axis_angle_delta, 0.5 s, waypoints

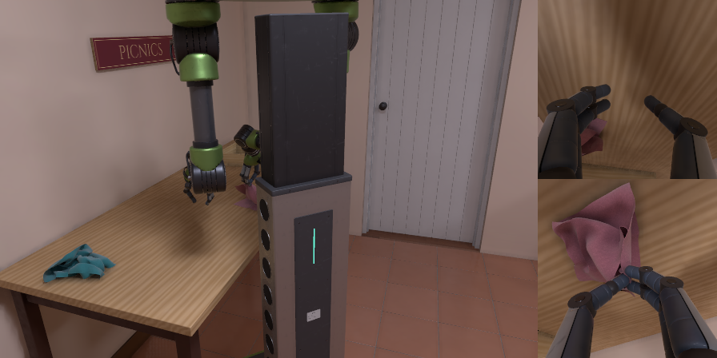R 507 -69 110, 16 16 -97, -41 91 8, 0, tips 0 -6 143, 12 5 145, -12 5 145. L 445 166 95, 12 -17 -98, 66 75 -5, 46, tips 0 32 146, 12 -31 147, -12 -31 147. Base. Camera -1060 515 726, 86 -37 -34, -41 -91 -3

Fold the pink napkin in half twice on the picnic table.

right position: 1.0 -3.1 1.8; rotation: 0.03 -0.16 0.99 19.3; thumb: 0.0 0.9 -0.5; index: 0.0 -0.8 -0.4; middle: 0.0 -0.7 -0.3
left position: -2.2 -9.3 -1.3; rotation: 0.28 0.45 -0.85 3.0; thumb: 0.0 0.0 0.0; index: 0.0 -0.1 0.0; middle: 0.0 0.0 0.0
base: 0.0 0.0 0.0
